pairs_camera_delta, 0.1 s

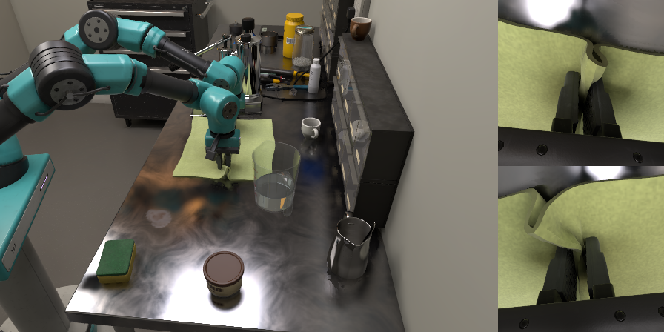R -73 -9 1109, 1 80 60, -100 -3 5, 14. L -60 -146 1289, 0 80 61, 100 4 -5, 10. Camera 678, 0 -80 -60

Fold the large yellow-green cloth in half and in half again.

R: position x=+0 y=+3 z=+2 rotation rx=-0.1 ry=-0.2 rz=+0.2 grip=-6 | L: position x=+0 y=+3 z=+2 rotation rx=+0.0 ry=-0.3 rz=+0.4 grip=-4
